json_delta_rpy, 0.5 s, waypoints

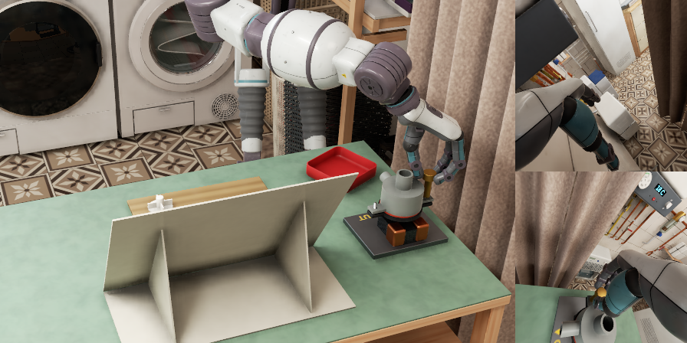R 851 155 139, 0 0 -100, 16 99 0, 16, tips 23 40 153, 35 76 154, 8 76 154. L 572 775 199, 0 0 -100, -100 0 0, 119, tips 21 13 152, 30 -130 154, 6 -130 154. Camera 2231 -368 1035, -84 11 -53, 12 99 2

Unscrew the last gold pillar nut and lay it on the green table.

{"right": {"position": {"x": 1.0, "y": 0.0, "z": 4.3}, "rotation": {"roll": 0.0, "pitch": 0.3, "yaw": 3.7}, "grip": 0.14, "thumb": {"thumb_x": -0.8, "thumb_y": 0.0, "thumb_z": 0.0}, "index": {"index_x": 0.1, "index_y": 1.1, "index_z": 0.0}, "middle": {"middle_x": 0.2, "middle_y": 0.9, "middle_z": 0.0}}, "left": {"position": {"x": 0.4, "y": 0.1, "z": -0.7}, "rotation": {"roll": -0.1, "pitch": 0.0, "yaw": 0.0}}}
